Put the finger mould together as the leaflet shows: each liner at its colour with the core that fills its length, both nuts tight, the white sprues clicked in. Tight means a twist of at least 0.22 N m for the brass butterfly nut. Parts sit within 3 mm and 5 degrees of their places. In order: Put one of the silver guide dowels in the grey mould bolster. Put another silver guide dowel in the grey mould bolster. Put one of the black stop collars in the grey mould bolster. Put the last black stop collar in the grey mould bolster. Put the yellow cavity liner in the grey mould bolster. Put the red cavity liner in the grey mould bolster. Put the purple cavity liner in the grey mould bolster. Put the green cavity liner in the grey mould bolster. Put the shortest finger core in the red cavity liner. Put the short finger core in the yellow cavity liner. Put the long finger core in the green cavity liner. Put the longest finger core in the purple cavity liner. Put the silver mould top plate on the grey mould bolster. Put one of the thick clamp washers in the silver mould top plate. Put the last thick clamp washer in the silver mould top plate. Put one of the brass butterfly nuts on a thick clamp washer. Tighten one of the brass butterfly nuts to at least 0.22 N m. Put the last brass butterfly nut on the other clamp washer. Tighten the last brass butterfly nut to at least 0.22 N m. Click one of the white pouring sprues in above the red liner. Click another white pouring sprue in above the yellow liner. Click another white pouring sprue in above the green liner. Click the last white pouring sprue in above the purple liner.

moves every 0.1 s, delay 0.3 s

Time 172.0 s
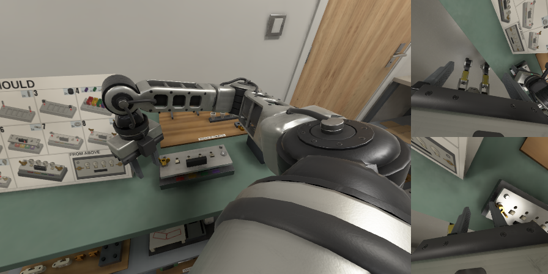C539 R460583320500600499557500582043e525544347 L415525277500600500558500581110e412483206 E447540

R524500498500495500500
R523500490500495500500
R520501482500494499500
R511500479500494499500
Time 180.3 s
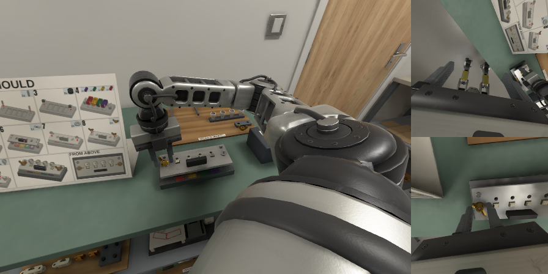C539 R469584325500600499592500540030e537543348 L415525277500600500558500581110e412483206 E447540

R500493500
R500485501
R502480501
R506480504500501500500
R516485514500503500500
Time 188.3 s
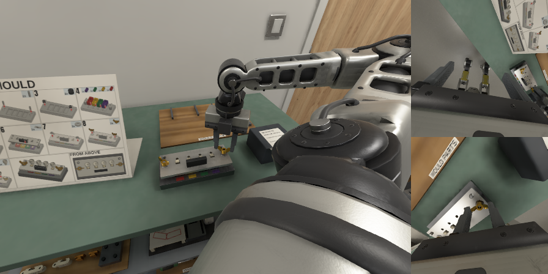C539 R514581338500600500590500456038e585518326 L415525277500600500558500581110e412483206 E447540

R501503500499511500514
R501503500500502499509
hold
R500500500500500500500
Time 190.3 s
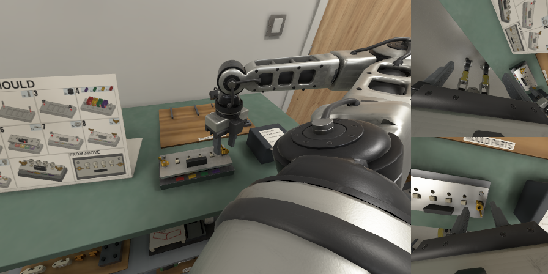C539 R514582337500600500580500560047e584519326 L415525277500600500558500581110e412483206 E447540

R503504523500495500500
R509502518500494500500
R515501510500494500500
R520501503500495500500
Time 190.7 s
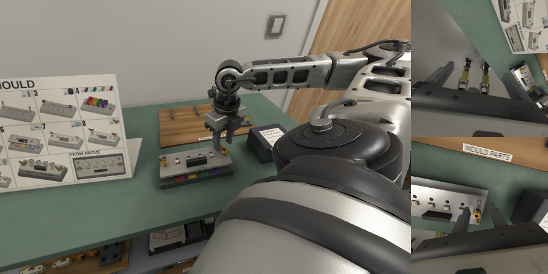C539 R513583344500600500577500564043e583520328 L415525277500600500558500581110e412483206 E447540

R520500493500495500500
R517500485500494500500
R511500480500494499500
R503500480500494499500
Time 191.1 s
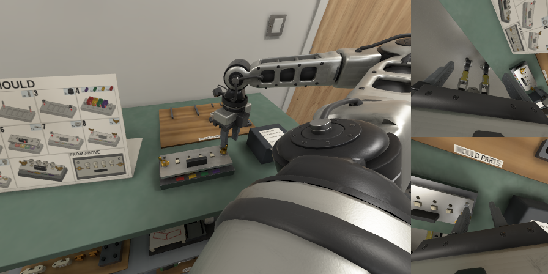C539 R520583347500600500571500570043e586518324 L415525277500600500558500581110e412483206 E447540

R494500484500494500500
R487500489500494500500
R480500496499494500500
R476500504499495500500
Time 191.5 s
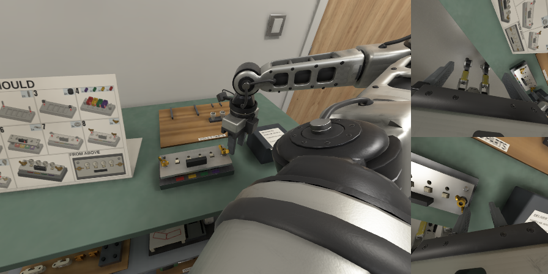C539 R523583340500600501565499576042e590514318 L415525277500600500558500581110e412483206 E447540

R478500512500495500500
R483499518500494501500
R493499521500494501500
R503500520500495500500
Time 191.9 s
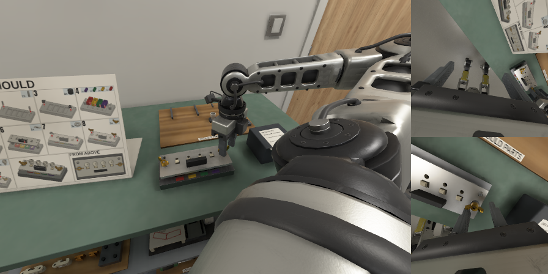C539 R514583340501600500557499582043e584519327 L415525277500600500558500581110e412483206 E447540

R511501515500495500500e507499494
R518501509501495500500e510494488
R521501500501495500500e514490483
R521501491500494500500e516489480
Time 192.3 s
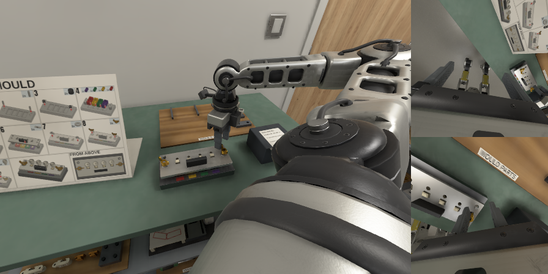C539 R514583348500600500550500587043e583520328 L415525277500600500558500581110e412483206 E447540

R516500485500494500500
R508500482500494500500
R497500482499494500500
R489500484499495499500
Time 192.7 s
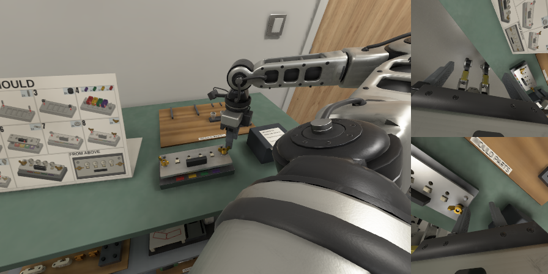C539 R522583346500600500543500590043e588517322 L415525277500600500558500581110e412483206 E447540

R481500490500495500500
R476501497500494500500
R475501506499494500500
R477500514500495501500
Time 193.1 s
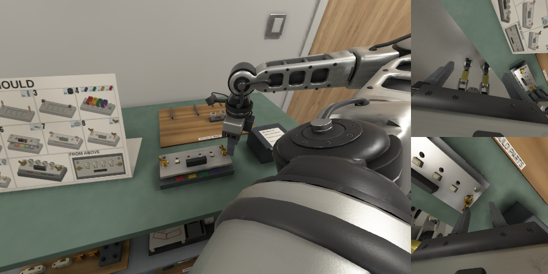C539 R520583339500600500536500593042e589516321 L415525277500600500558500581110e412483206 E447540

R487499519500495501500
R497499520500494500500
R506500517500494500500
R514501513501495500500
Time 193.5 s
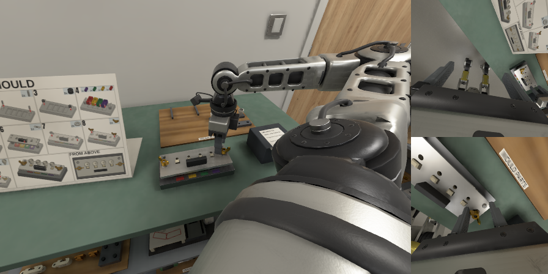C539 R510584343500600500527500596043e581521330 L415525277500600500558500581110e412483206 E447540

R521500505501495500500
R523499498500495500500
R520499491500495499500
R514501484500494499500
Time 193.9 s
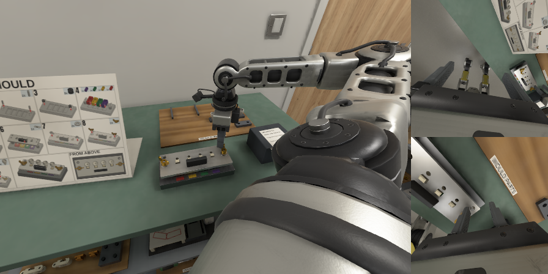C539 R515584349500600500518500598043e583519328 L415525277500600500558500581110e412483206 E447540

R505501481500494500500
R495499482500494500500
R486499485499494500500
R479500490499494500500
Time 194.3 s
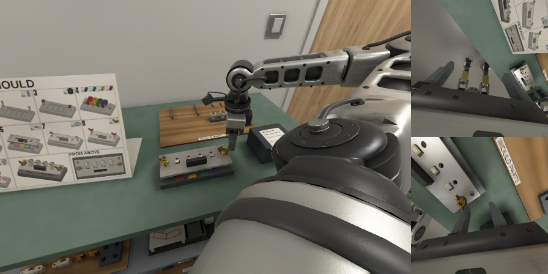C539 R520584343500600501510499600042e588515321 L415525277500600500558500581110e412483206 E447540

R475500498500494500500
R476500505500495500500
R482500512500495500500
R491500517500495501500
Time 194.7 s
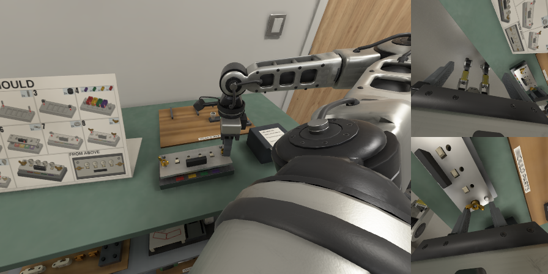C539 R513583339500600500500500600043e583519328 L415525277500600500558500581110e412483206 E447540

R501500519500495501500
R509500519501495500500
R517500513501494500500
R521499506500494500500e513492486
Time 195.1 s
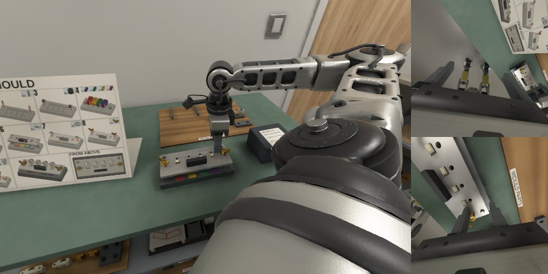C539 R508583345500600500492500600043e579522332 L415525277500600500558500581110e412483206 E447540

R521500497500495500500e514492484
R517501489500495500500
R509501484500494500500
R500501482500494500500
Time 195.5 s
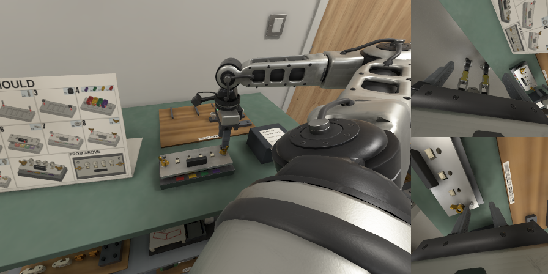C539 R515583349500600500485500599043e583520328 L415525277500600500558500581110e412483206 E447540

R491500482500494499500
R484500484499495499500
R488500489499497500500
R495500492
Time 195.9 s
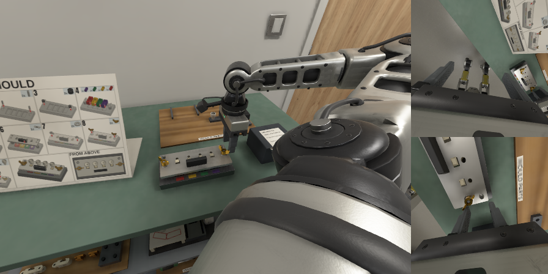C539 R517584342500600501477499597042e587517323 L415525277500600500558500581110e412483206 E447540

hold
hold
R500500501500500500460
R500500500500500500460
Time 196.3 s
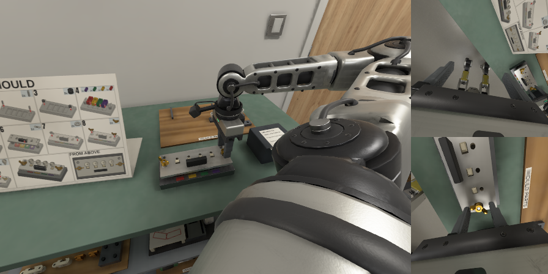C539 R514584338500600500473500596043e584519327 L415525277500600500558500581110e412483206 E447540

R500500501500500500490
R500500501500500500492
R500500501501500500492
R500500501501500500492
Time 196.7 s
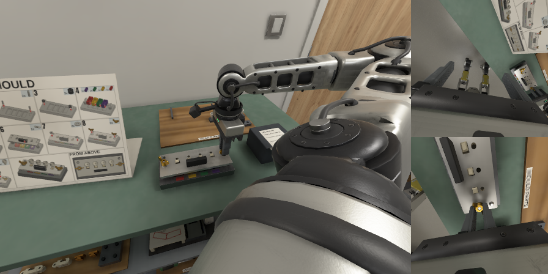C539 R514584338500600500473500596016e584519327 L415525277500600500558500581110e412483206 E447540

hold
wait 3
R500500501500516500500
R500500501500532500500
R500500501500537500500
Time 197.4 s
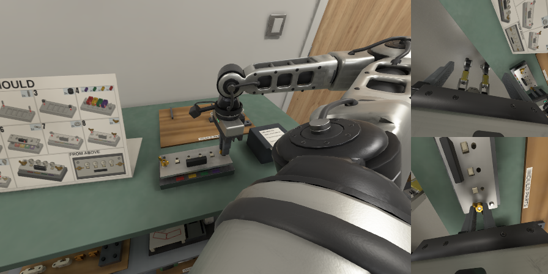C539 R514584338500600500472500596015e584519327 L415525277500600500558500581110e412483206 E447540

R500500501500538500500
R500500500500538500500
R501500500500538500500e501502499
R501501500500538500500
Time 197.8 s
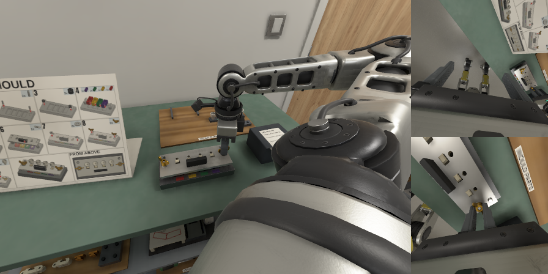C539 R514584338500600500524500597015e584518327 L415525277500600500558500581110e412483206 E447540

R501501500500538500500
R501500500500538500500
R500500500500536500500
R500500500500528500500
